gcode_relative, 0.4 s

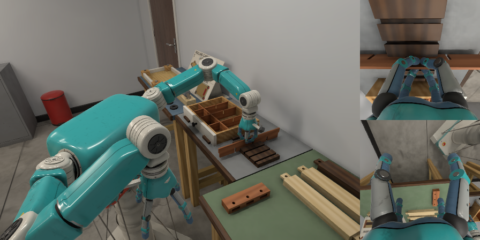R 428 -247 248, 0 0 -100, 0 100 0, 126, tips 0 -73 123, 72 0 123, 0 72 123, -72 0 123. L 488 370 53, 0 0 -100, 10 -99 0, 6, tips 0 10 122, 10 0 123, 0 -10 123, -10 0 122. Base. Camera 679 -535 710, -45 74 -50, 88 47 -10

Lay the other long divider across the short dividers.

T2 G91 G1 X0.5 Y0.2 Z21.4 A0.0 B0.0 C0.0 S0.0
T2 M100 (thumb) 0.0 -10.1 -12.1
T2 M100 (index) -11.7 0.0 -19.4
T2 M100 (middle) 0.0 11.7 -19.0
T2 M100 (ring) 12.1 0.0 -18.4
